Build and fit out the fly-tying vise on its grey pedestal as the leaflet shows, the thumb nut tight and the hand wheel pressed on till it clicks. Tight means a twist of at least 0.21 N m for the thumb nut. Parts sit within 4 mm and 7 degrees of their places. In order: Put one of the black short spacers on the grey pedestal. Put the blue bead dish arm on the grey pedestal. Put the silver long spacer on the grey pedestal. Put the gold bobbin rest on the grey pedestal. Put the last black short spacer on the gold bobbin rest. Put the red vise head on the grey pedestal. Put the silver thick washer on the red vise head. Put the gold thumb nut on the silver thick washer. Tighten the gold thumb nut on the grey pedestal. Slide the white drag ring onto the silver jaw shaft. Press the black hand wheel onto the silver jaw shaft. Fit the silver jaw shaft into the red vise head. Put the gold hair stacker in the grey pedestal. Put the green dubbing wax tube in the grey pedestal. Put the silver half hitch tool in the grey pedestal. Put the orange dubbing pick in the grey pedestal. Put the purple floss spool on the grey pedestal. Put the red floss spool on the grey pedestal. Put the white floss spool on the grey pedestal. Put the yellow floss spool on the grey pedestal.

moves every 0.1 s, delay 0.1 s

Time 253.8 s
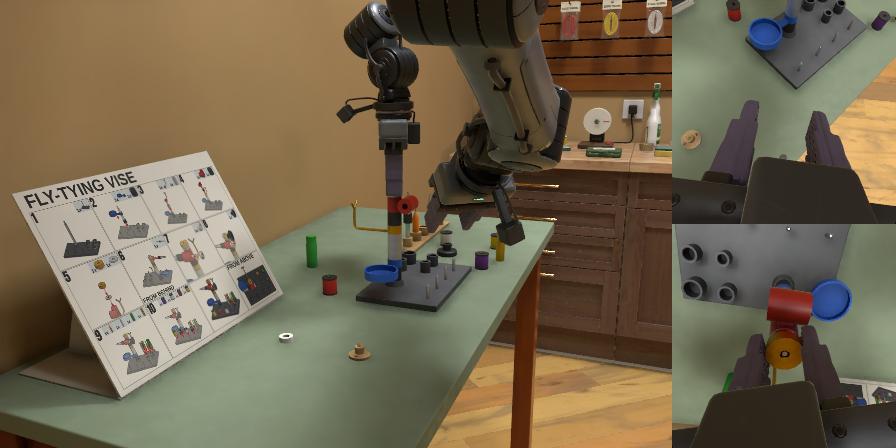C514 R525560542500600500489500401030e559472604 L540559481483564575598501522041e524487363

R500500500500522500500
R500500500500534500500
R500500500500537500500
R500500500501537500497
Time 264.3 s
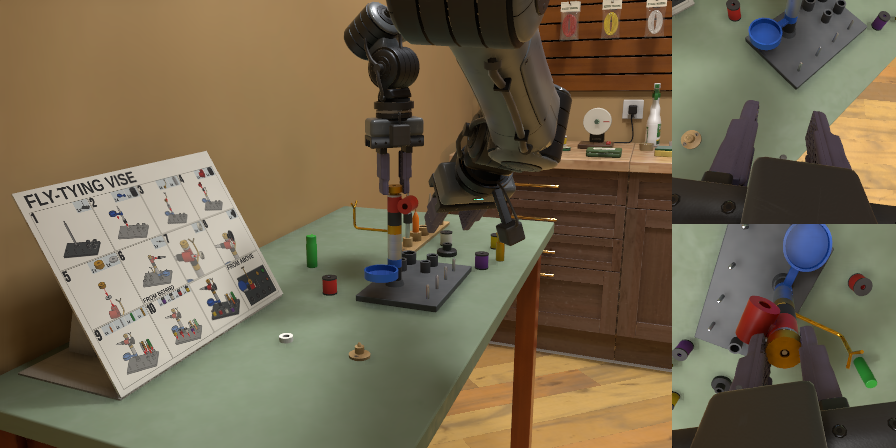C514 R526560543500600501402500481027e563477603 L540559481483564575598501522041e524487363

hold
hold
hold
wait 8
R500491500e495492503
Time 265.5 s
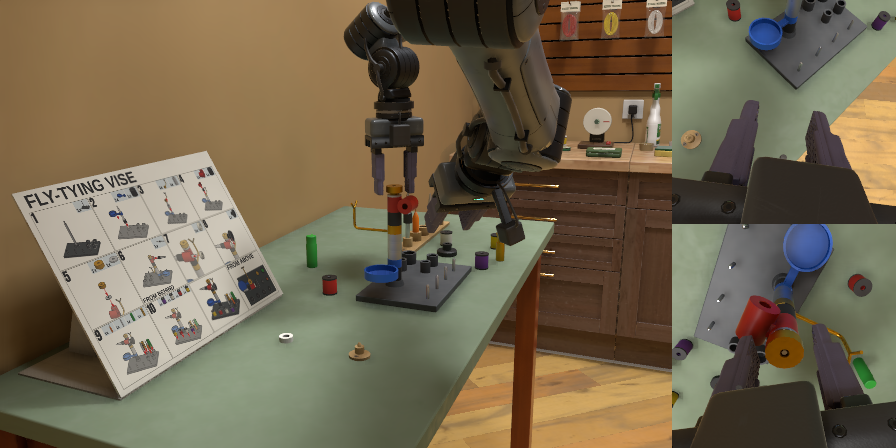C514 R526559543500600501402500480046e563477603 L540559481483564575598501522041e524487363

R499481500500501500500e489483506
R495473498499503500500e484477507
R491472493497506500500e482474506
R487483488496510501500e483481502
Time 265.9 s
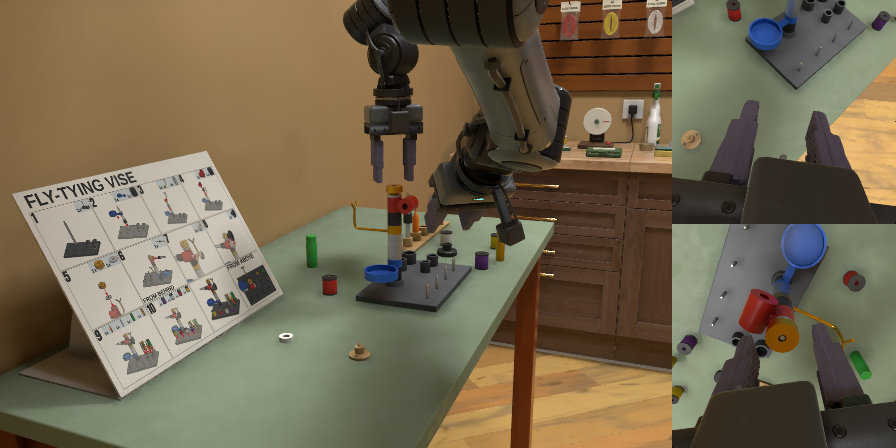C514 R525552542500600500402500482046e559470604 L540559481483564575598501522041e524487363

R484496483494513501500e485490497
R483503480494514500500e487495495
R481505481494514501500e487495494
R480505480494513501500e487496494
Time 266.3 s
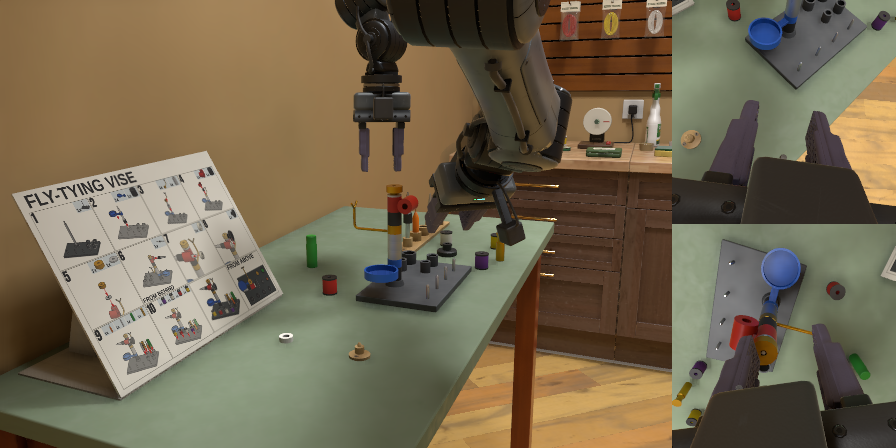C514 R519548536498600493400498500046e552465604 L540559481483564575598501522041e524487363

R480504480494513501500
R480503480493514502500
R481504481493514502500
R482504482494514501500
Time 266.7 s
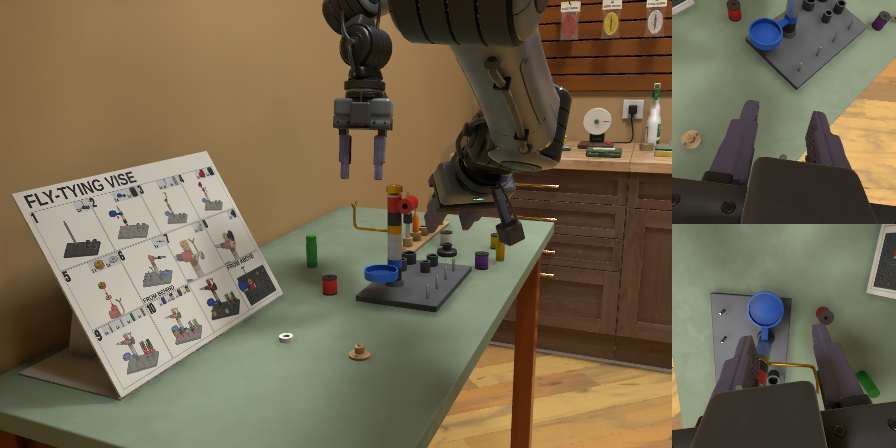C514 R510551526494598484402497521046e548465600 L540559480483564575598501522041e524487363

R482505481494514502500
R483508481494514502500
R483510481494513503500
R484512482493513504500
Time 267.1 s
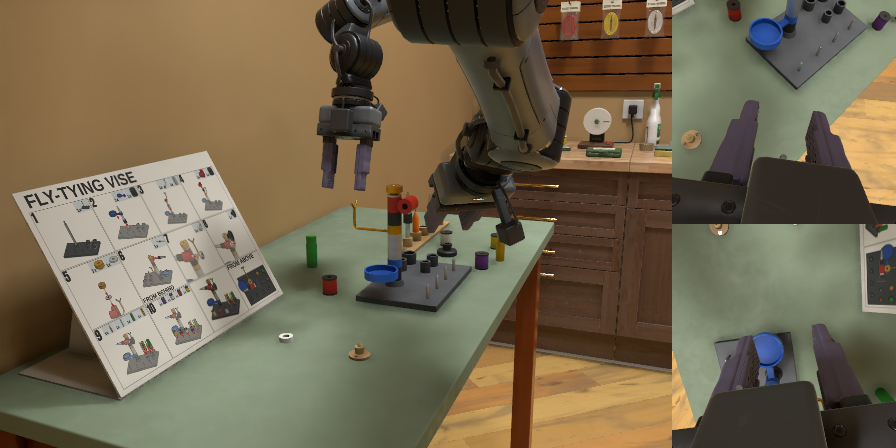C514 R502553518487596477409498542046e546470597 L540559481483564575598501522041e524487363

R486514483493513505500
R487517484493513506500
R486518484494512506500
R487520485494512507500
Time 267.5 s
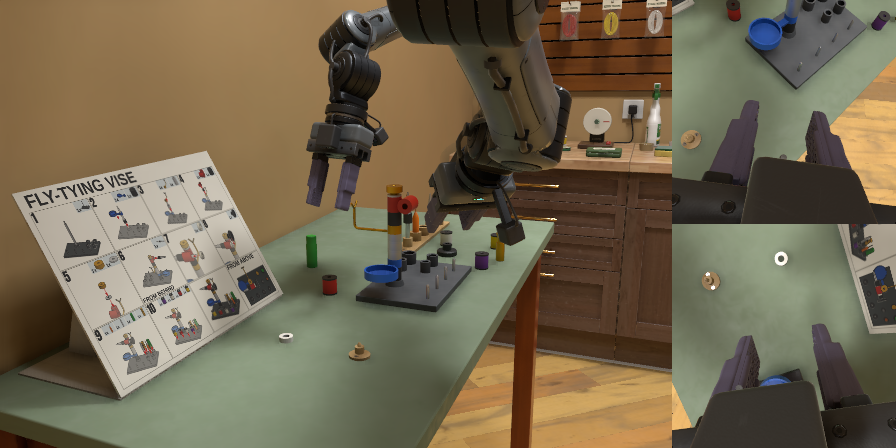C514 R496560510476592471420498560046e549478594 L540559481483564575598501522041e524487363

R487520484493512508500
R488521483493512508500
R487521482494512508500
R487521483494512508500
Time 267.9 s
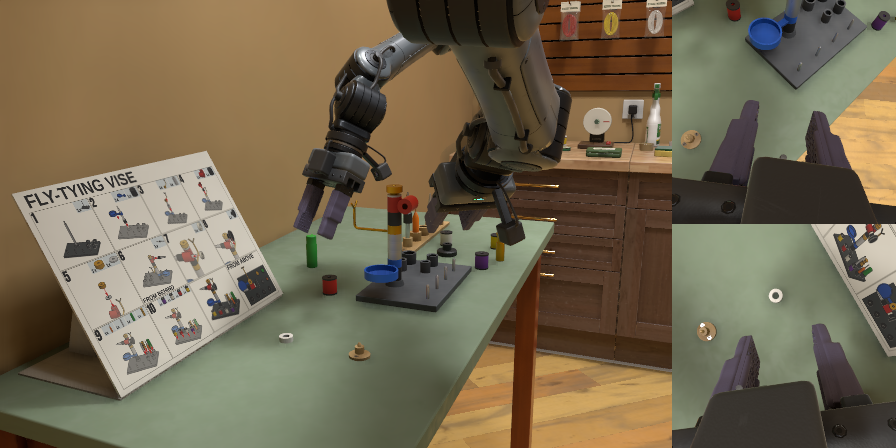C514 R490569502461586468432497574046e554486589 L540559481483564575598501522041e524487363

R487520484494512508500
R487521486494512508500
R487522486494511508500e502518478
R488528487494510507500
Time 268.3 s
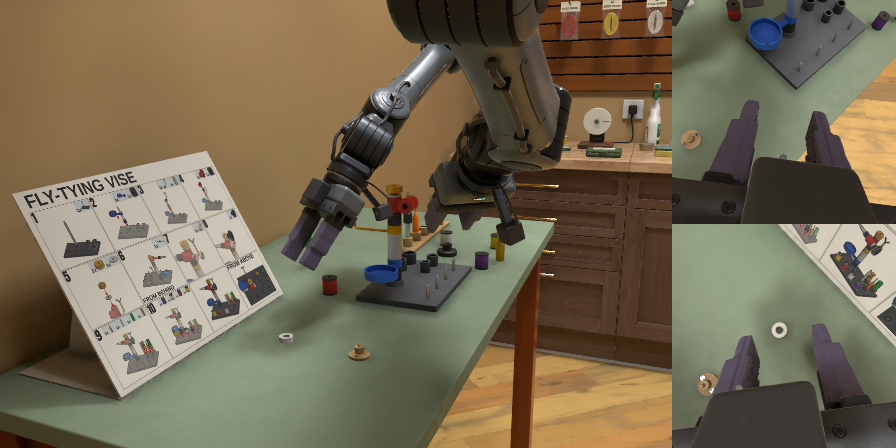C514 R484578495446578469448498585046e557495581 L540559481483564575598501522041e524487363

R488533489495508506500
R491534490498505503500
R492531493
R494524496500500501500
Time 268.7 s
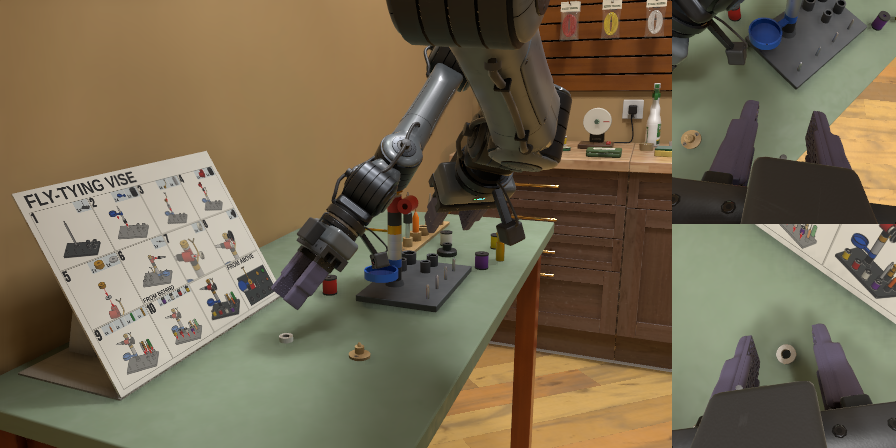C514 R479592490437572471458501591046e557503567 L540559481483564575598501522041e524487363

R498517499
R500511500
R500506500e497500495
R500503499
